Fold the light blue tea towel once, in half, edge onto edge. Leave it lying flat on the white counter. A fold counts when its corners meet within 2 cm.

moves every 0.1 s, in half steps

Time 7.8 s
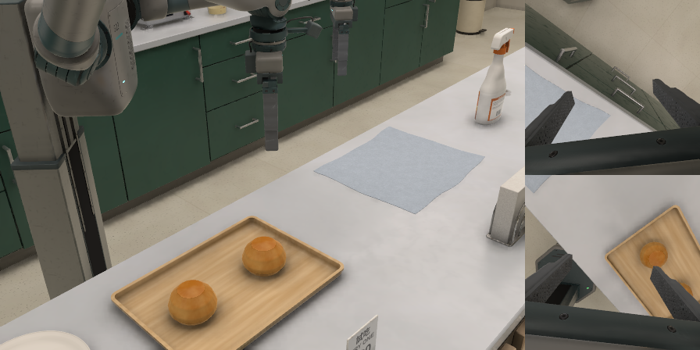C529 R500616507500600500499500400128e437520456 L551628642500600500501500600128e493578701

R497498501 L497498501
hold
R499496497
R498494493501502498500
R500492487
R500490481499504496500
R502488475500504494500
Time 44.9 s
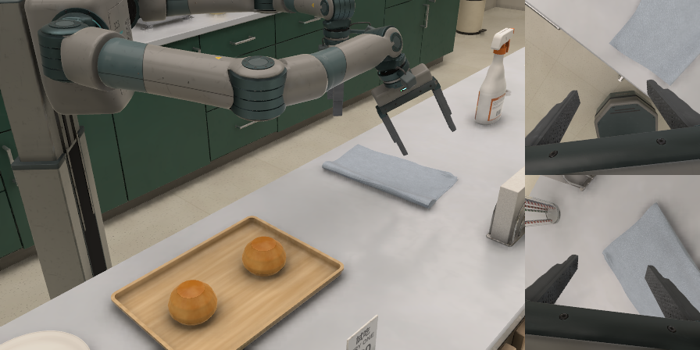C529 R593642547548588503412548499110e493585492 L544643606500600500502500400110e501582679

hold
hold
hold
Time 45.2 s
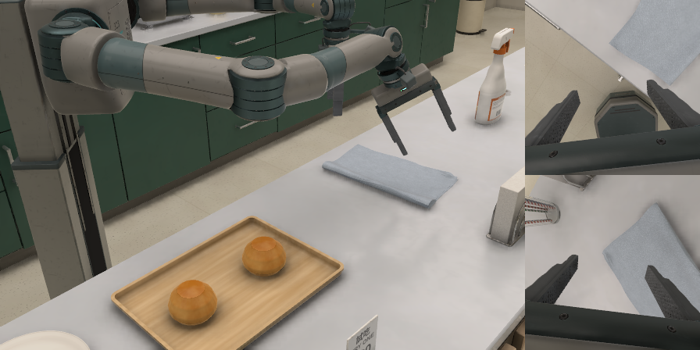C529 R593642547548588503412548499110e493585492 L544643606500600500502500400110e501582679

done
